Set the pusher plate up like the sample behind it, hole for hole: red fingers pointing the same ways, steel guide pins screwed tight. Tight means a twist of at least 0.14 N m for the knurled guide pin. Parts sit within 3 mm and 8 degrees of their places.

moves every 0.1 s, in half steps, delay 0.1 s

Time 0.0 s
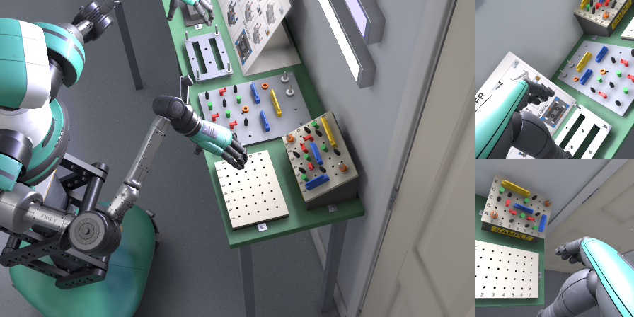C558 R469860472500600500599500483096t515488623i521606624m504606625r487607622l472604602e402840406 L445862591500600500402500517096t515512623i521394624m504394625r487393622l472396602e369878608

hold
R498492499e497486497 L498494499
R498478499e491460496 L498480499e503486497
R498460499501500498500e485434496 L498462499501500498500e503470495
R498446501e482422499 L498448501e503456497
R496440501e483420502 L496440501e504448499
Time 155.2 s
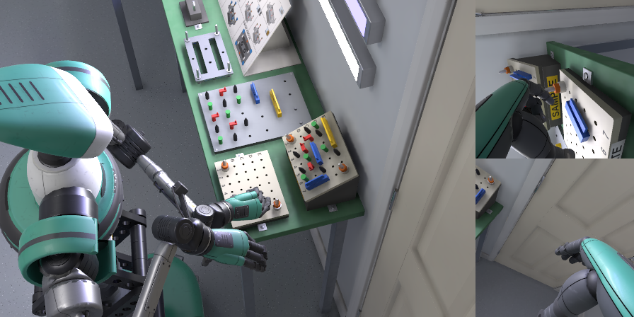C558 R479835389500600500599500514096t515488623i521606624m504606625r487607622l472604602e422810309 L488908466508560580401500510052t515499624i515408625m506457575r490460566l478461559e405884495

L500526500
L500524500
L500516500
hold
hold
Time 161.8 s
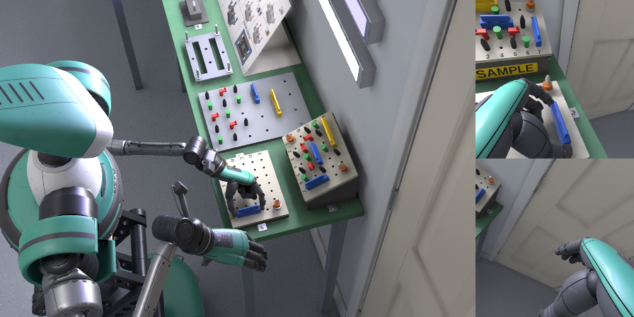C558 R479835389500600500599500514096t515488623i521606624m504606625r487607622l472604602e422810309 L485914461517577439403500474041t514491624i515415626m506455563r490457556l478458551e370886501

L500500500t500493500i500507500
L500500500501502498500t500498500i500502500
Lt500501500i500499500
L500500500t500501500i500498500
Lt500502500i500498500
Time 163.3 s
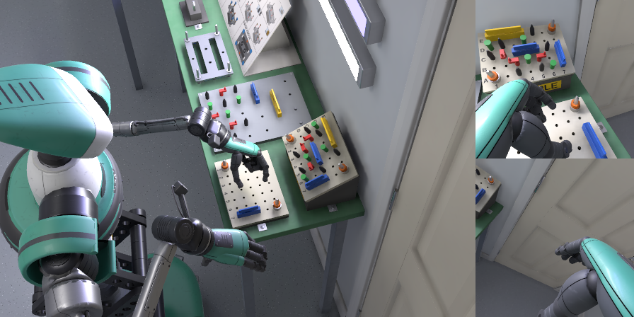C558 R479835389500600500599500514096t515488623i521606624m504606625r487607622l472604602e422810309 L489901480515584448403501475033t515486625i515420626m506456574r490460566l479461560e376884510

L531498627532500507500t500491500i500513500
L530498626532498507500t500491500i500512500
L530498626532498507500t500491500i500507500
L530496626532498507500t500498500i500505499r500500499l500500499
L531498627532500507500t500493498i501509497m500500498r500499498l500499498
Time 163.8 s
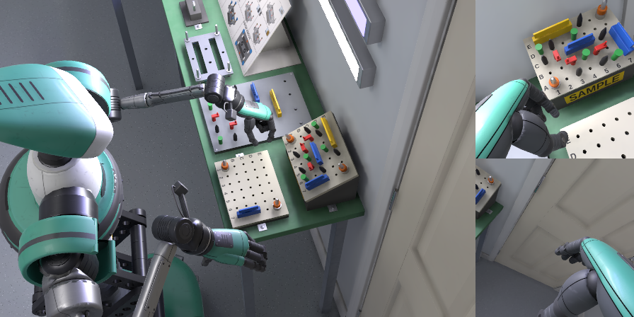C558 R479835389500600500599500514096t515488623i521606624m504606625r487607622l472604602e422810309 L497901514510596472403502475012t515473625i515435626m506456574r490460566l479461560e385878525

L531498624531500506500t500497500i500501500m500500501r499500500l500499500
L531500624531500506500t500496499i500503499m499500500l501500500
L528508622526498505500t501495499i501504499m500500498r500500498l500500498
L527516613522498504500t500501500i500498500m500500501r500500501l500501500
L519526580513498503500m500500501r500500501l500500501
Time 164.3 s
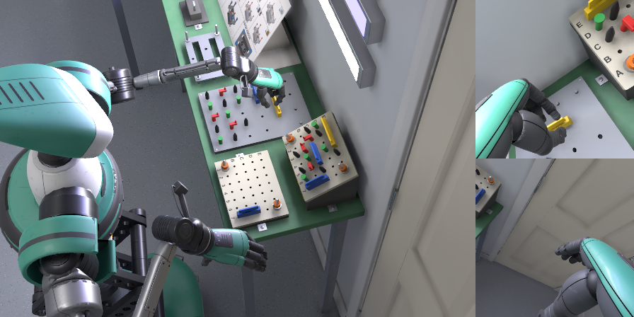C558 R479835389500600500599500514096t515488623i521606624m504606625r487607622l472604602e422810309 L504902546504600497403503475003t515467623i516442624m506456573r490460565l479461558e395869535

L510530543507500500500
L502522514
L500508503
hold
hold
L500512500
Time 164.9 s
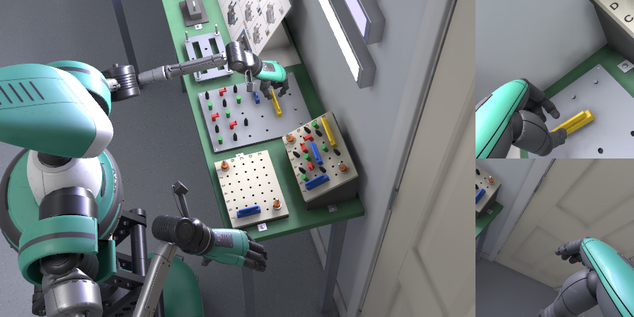C558 R479835389500600500599500514096t515488623i521606624m504606625r487607622l472604602e422810309 L506906555503600501403503475008t515470624i516438625m506456575r490460566l479461560e398867536

L502526501
L500534500
L501532498t500498500i500501500
L500526500t500496500i500503500
L500518500
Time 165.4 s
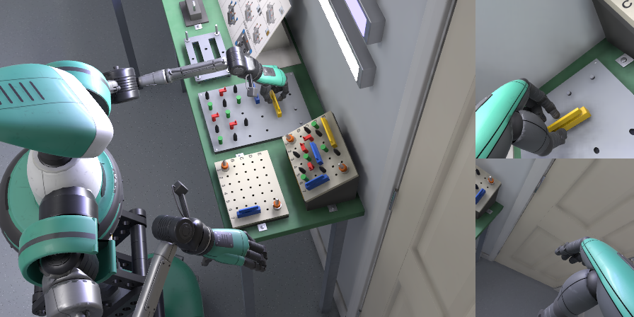C558 R479835389500600500599500514096t515488623i521606624m504606625r487607622l472604602e422810309 L506912555503600501403503475008t515470624i516438625m506456575r490460566l479461560e398869535

Lt500496500i500503500
L498504499t500497500i500503500
Lt500497500i500503500
Lt500499500i500501500
L500500500t501495498i501505498m500500498r500500498l500500498
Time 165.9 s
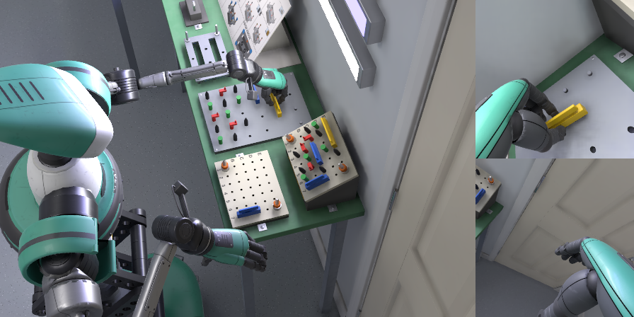C558 R479835389500600500599500514096t515488623i521606624m504606625r487607622l472604602e422810309 L506915555503600501403504475002t515465624i516441626m506456574r490460566l479461560e398869534

Lt501491497i502510497m500500497r500500497l501500497
L500498500t501490496i502510496m500500497
L500484500t501490497m500500497r500500497l501499497
L500466500i501510497m500500497r500500497
L500438497m500500497l500500498
L498418489500500497500m500500497r500500497l500500498
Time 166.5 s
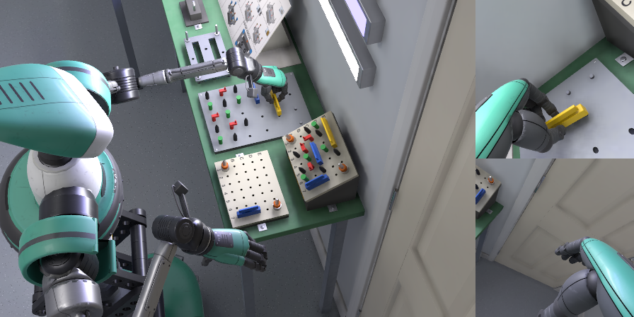C558 R479835389500600500599500514096t515488623i521606624m504606625r487607622l472604602e422810309 L506911555503600501403503475000t515464624i516442625m506456570r490460562l479460555e398869535

L493420460500500493500
L485436423503500490500m500500497r500499497l500499498
L481460390503500490500
L480478371503500490500m500500497r500499498l500499498
L480496361
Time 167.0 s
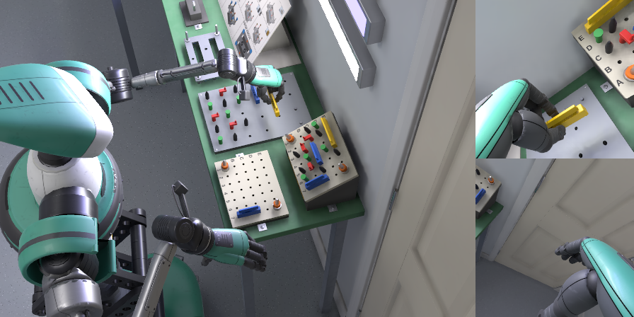C558 R479835389500600500599500514096t515488623i521606624m504606625r487607622l472604602e422810309 L504895538511599503404511475000t515465624i516442625m506456566r490459558l478459553e393869535

L480506361m500500497r500499498
L480516364498502506500
L481528370497500510500
L485546388496500512500m500499499r500498499l500499499
L490560412496500512500
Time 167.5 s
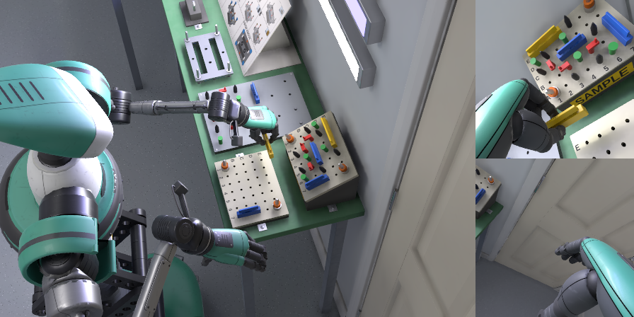C558 R479835389500600500599500514096t515488623i521606624m504606625r487607622l472604602e422810309 L499899504508600503404509475001t515465624i516442625m506456563r490458556l478459551e393878524

L494558448
L497544478499500504500
L498524496
hold
hold
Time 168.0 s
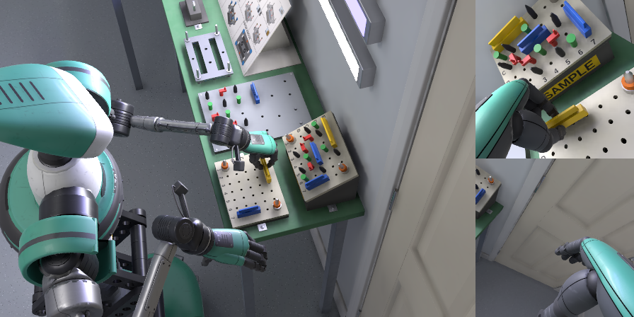C558 R479835389500600500599500514096t515488623i521606624m504606625r487607622l472604602e422810309 L497910495503600502403504475001t515465624i516442625m506455562r490457556l478458551e394881517

hold
L500500500498500499500
L499502502498498496500
L499504502
L499508502500498497500
L500510500
